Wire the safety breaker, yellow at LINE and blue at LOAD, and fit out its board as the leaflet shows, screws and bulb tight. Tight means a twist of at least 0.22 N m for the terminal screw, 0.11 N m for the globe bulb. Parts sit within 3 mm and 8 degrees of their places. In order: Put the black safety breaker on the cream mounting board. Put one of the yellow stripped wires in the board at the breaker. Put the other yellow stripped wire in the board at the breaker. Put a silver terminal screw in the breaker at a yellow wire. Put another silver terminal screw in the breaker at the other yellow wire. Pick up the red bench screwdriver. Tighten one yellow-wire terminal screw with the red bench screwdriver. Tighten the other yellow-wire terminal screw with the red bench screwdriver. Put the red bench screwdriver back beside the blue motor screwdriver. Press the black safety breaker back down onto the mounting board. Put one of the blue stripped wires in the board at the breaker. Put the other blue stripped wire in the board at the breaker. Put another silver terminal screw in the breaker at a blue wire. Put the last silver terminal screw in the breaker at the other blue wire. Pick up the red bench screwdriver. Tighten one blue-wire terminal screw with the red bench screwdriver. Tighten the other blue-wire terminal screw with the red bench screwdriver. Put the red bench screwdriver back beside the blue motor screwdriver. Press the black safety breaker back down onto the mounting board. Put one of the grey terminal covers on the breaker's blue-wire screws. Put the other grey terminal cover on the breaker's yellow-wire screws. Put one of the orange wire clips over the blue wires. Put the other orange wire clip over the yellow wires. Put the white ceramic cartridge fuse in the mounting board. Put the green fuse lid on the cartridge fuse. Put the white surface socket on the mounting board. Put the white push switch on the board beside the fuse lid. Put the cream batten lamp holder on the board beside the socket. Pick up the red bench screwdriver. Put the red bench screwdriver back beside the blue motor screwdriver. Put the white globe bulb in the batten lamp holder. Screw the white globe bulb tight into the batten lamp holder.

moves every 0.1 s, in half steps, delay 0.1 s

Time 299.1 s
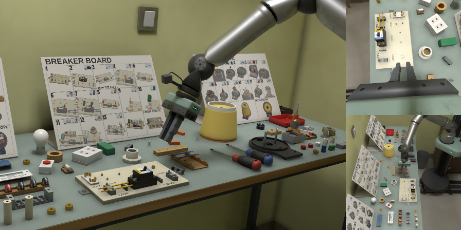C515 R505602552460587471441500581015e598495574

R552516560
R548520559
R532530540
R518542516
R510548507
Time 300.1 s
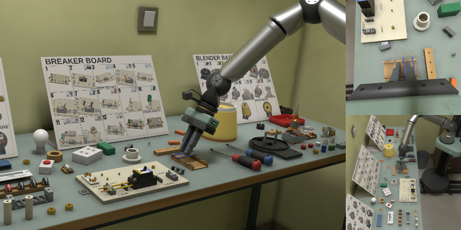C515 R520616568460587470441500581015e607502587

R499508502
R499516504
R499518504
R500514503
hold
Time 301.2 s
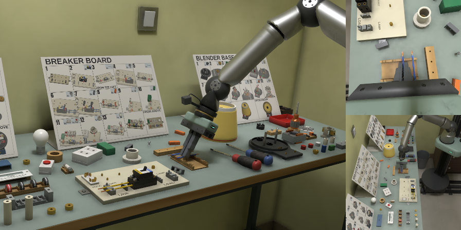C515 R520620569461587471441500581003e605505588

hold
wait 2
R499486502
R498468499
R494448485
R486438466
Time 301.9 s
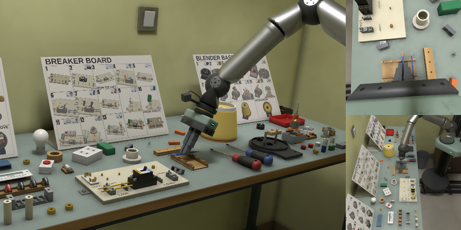C515 R520617569461587471441500581003e606502587

R476460446500500500500
R471488432
R472502425
R471502422
R471502422
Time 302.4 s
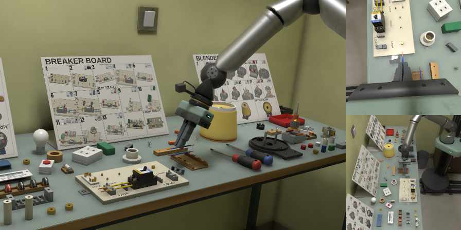C515 R513608554461587471441500581003e601495577

R471500422
R473498424
R475500428
R483512449
R492524474
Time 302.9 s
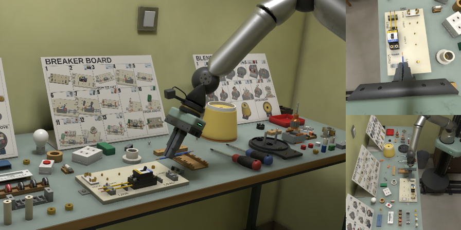C515 R506609533461587471441500581003e591494563

R498530486
R500530487
R500518490
R501506496
hold
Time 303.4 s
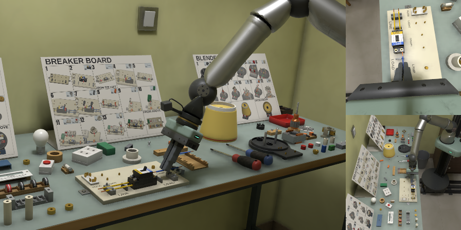C515 R505615528461587471441500581003e586498560

hold
hold
R500504500
R500508500
R500510500
R500508500
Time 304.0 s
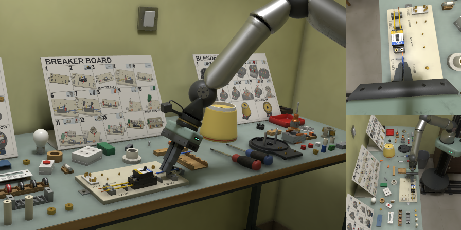C515 R505616528461587471441500581003e586498560

R500510500
R500510500
R500506500
R500502500
hold
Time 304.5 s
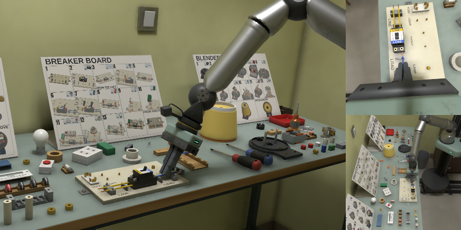C515 R505619528461587471441500581003e585500560

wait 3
R498500499
R497500498
R494500498
R494500498
R495500496
R495500496
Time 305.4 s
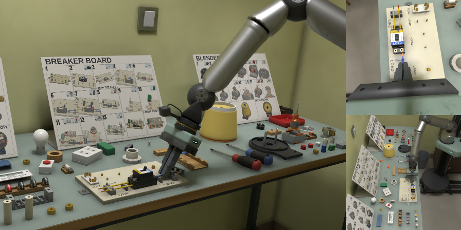C515 R504619527461587471441500581003e585501559

R495500496
R495500496
R495500496
R497500498
R497500498
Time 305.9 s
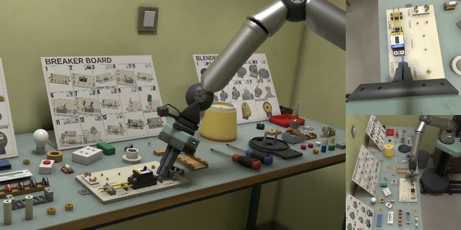C515 R503618526461587471441500581003e584501558

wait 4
R498500499
R497500498
hold
R500500500
hold
hold
hold
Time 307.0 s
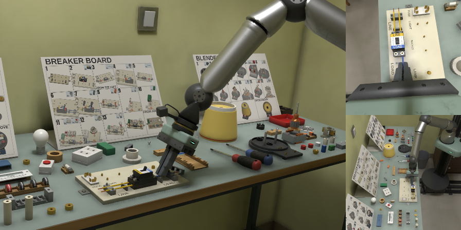C515 R502618526461587471441500581003e584501558

hold
hold
R500500500500500500515
R500500500500500500506
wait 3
R500496500
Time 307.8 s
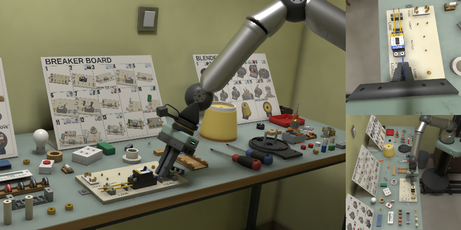C515 R502618526461587471441500581007e584501558

R498490499
R498486499
R500486500500500500508
R502470501
R500446500
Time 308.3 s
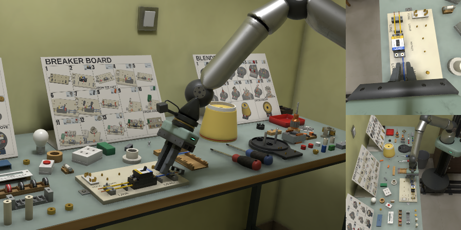C515 R502616526461587471441500581015e584499557

R501450498
hold
R498498499
hold
R500500500
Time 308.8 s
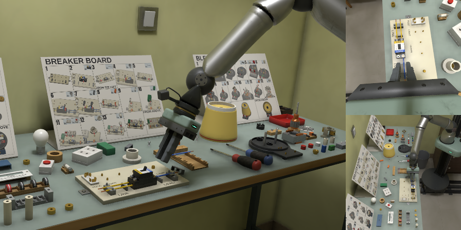C515 R502607526461587471441500581015e588494557

R506498522
R513494553
R519492573
R521492574
R520492576
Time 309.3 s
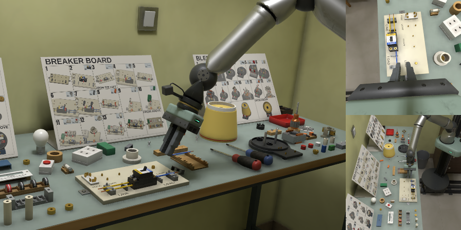C515 R505606537461587471441500581015e592493564

R518494575499498502500
R519502573
R521512571
R519516573
R519514573
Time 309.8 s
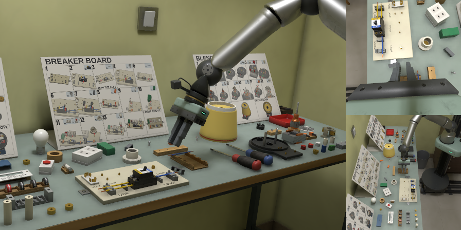C515 R510606556460587470440500580015e600496577

R522512573
R521512574
R515520552
R504526521
R499530502
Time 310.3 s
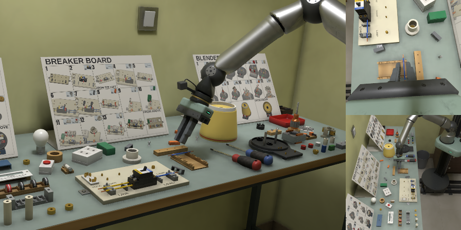C515 R516611575460587470440500580015e607502588

R497528500
R499520502
hold
hold
R500506500
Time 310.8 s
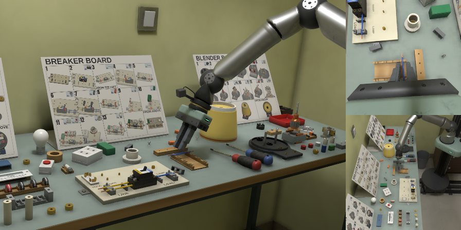C515 R515616575460587470440500580015e606506589

R501516498
R504518498501502498500
R504516498
R501510498
hold
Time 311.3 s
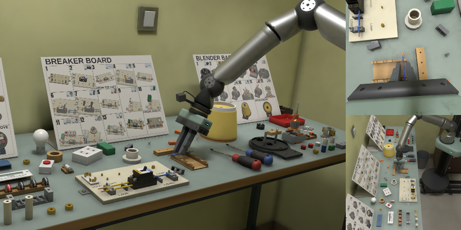C515 R516620574461587471441500581015e605508589

hold
hold
R500498500500500500485
hold
R500500500
hold
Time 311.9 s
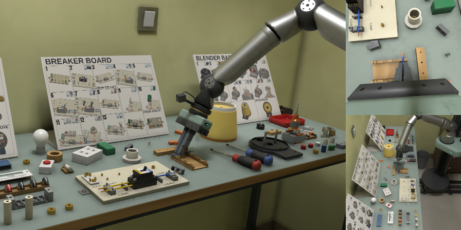C515 R516620574460587471441500581002e604508589

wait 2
R500494500
R500490500
R500486500
R498482499
R497460488
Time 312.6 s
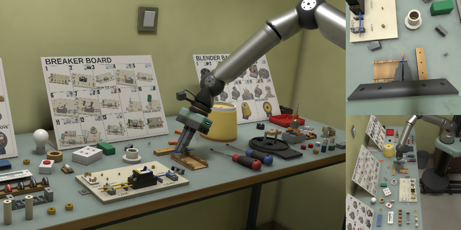C515 R516618574460587471441500581003e605506588

R495442471
R492456441
R488484417
R485498405
R487496402
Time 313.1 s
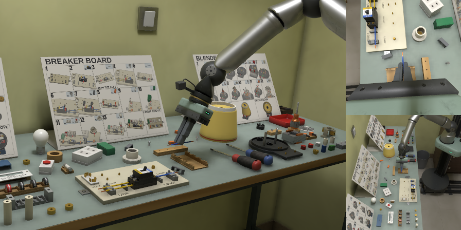C515 R514609562460587471441500581003e603497581

R489496403
R488496405
R488498405498498499500
R488498410
R489512436
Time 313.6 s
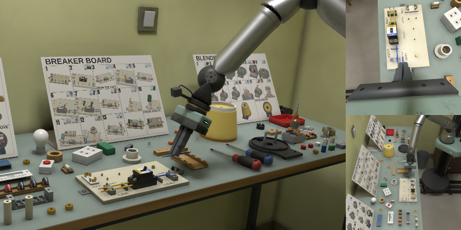C515 R510608536461587471441500580003e594492566

R490530467
R491536483
R492534484
R496520489
hold
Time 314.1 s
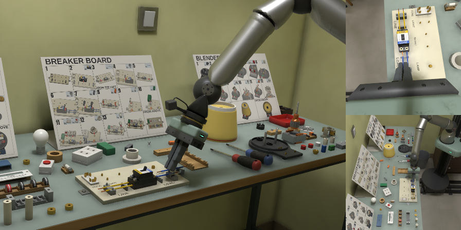C515 R508615525461587470440501580003e587496559

hold
hold
R501502498
R501504498
R501508496
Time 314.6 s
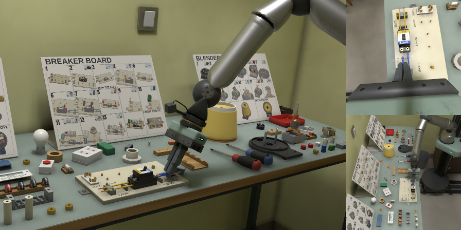C515 R508615525461587470440501580003e587496558

R500508497
R500510497
R500510500
R500510500
hold
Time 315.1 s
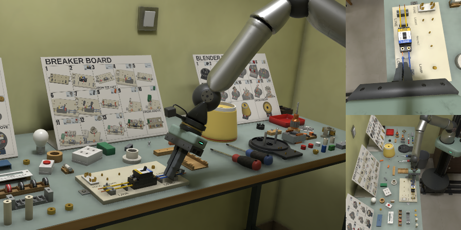C515 R508618524461587470440501580003e585498558

hold
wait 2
R498500499
R497500498
R495500496
hold
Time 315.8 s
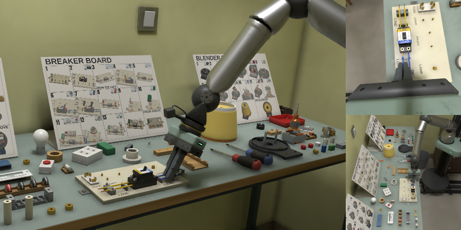C515 R507618524461587470440501580003e585499558

R497500498
R497500498
R495500496
R495500496
R496500495
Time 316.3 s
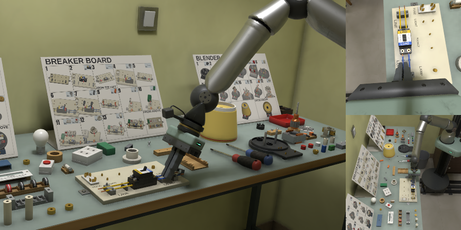C515 R506618523461587470440501580003e584499557

R496500495
R496500495
R498500496
R498500496
hold
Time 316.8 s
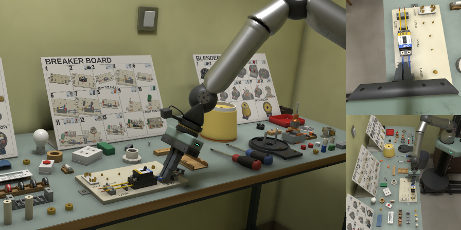C515 R505618522461587471440500580003e584499556

R500500497
R500500497
hold
hold
R500500497500500500515
R501500498500500500506
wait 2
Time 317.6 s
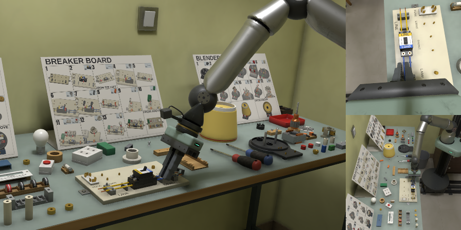C515 R505618522461587471440500580007e584499556

R500498500
R500492500
R500486500
R500484500
R499472502500500500508
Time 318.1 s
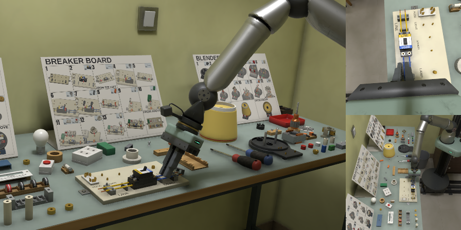C515 R505616522461587471440500580007e584498556

R499448502
R500448500
R500472500
hold
hold
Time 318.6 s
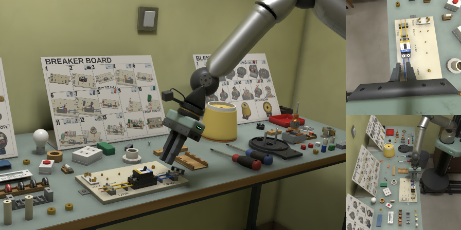C515 R505607522461587471440500580015e588492555

hold
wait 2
R498500529501512498503
R493498558502524494500
R492496567503528490500
R490496565505530491500
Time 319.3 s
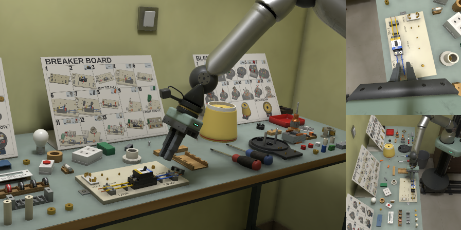C515 R504607530461589476450501587015e588491555

R488496564503530492500
R489496567503528492500
R489498570505528491500
R489496570505528491500
R489496570505528491500
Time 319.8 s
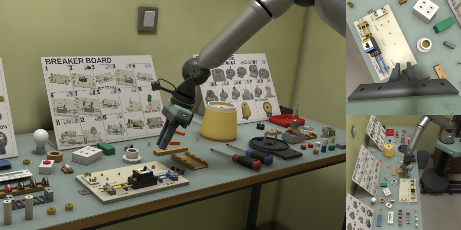C515 R501606549464593490476501597018e587490551

R490496568505528491500
R491502574502530491500
R491510581499532492500
R491516584497532490500
R492514582497532490500
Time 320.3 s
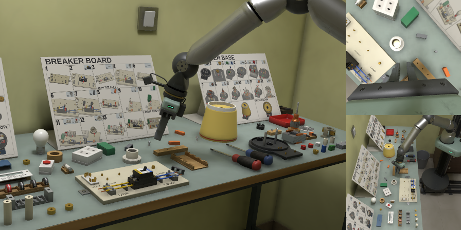C515 R498607570471596500505501600018e584495551

R493512585499534492500
R493512585500532490500
R489512583500532490500
R489514577499530492500
R489522550499518494500
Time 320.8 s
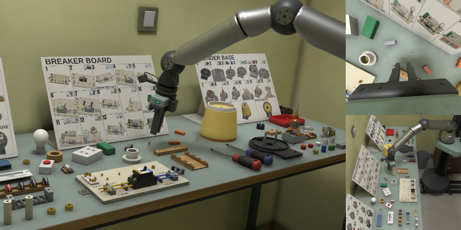C515 R495610593481598506535501594018e579510556

R490532523
R491534508
R494532505
R496520502
hold
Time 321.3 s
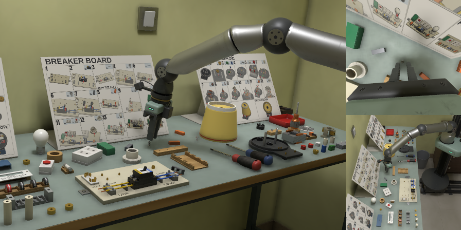C515 R493618598483598507540501592018e576524559

hold
R497502500499500502503
R497508500
R498510499500500500494
R498508499
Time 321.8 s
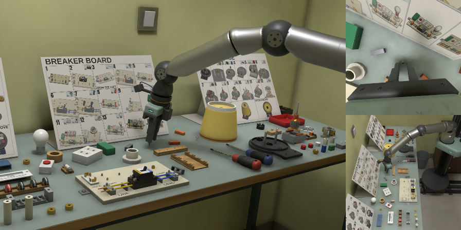C515 R492619598482598506540501592021e576525560

R498512499
R500514500
hold
R500502500
hold
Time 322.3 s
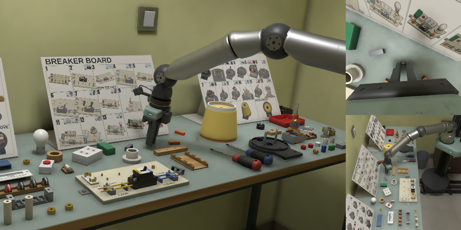C515 R492622598483598507540501592015e575527560

hold
R500500500500500500497
R500500500500500500508
R500500500500500500497
hold
R500500500500500500497
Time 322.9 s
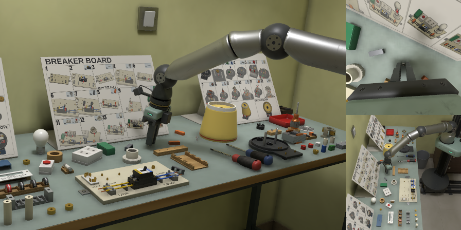C515 R492622598483598507540501592009e575527560

hold
hold
hold
R500490500
R500482500
R500478500
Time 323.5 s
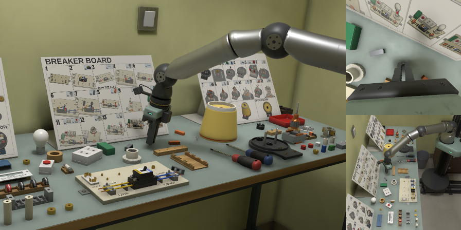C515 R492621598482598507540501592008e576527560

R500482500
R498488499
hold
hold
hold
R504480465500486500500
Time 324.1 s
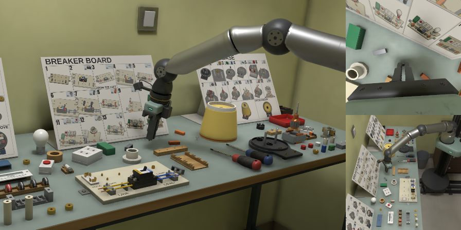C515 R492617598482598507540501592008e576524559

R505460431500472500500
R505452415502468501500
R504460420501468498500
R506474424501466498500
R507488425500466500500
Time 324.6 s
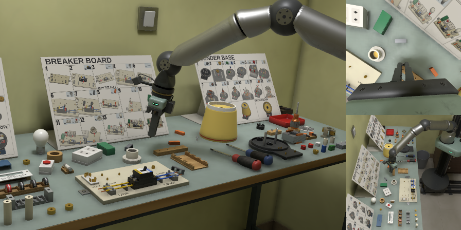C515 R493610583481598504521500598008e578509553

R506496426498466499500
R503496427498466499500
R503496427500466500500
R505496425500466500500
R506496426500466500500
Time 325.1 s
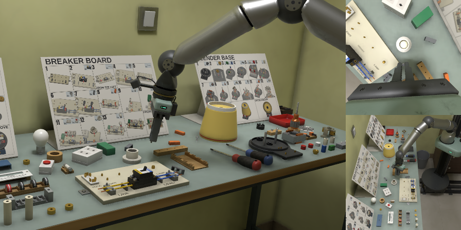C515 R495607560481598497485500599008e579501547

R508498428498466499500
R506496429498466499500
R505496428500466500500
R505496425500466500500
R501496430500468500500
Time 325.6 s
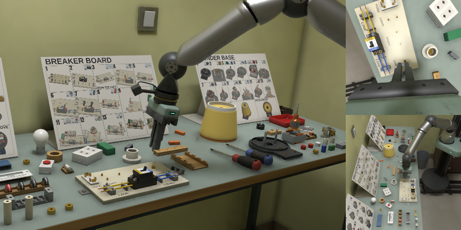C515 R497606540484598491454500589008e580497542

R499504446500480500500
R498514463
R499518472
R498518473
R496518472
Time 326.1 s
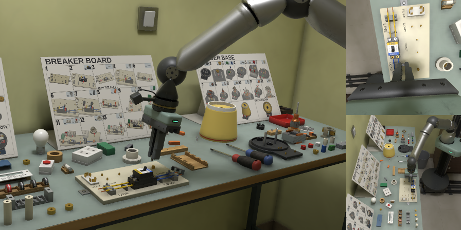C515 R497607526485598489441500580008e578498537

R495516474
R496510482
hold
hold
hold
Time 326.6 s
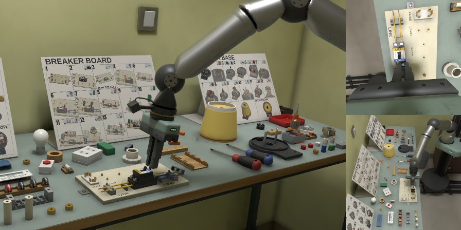C515 R496611521485598489441500581008e576500534

hold
R502502501
R504506505
R502508504
R502508501
R502508501
R502508501
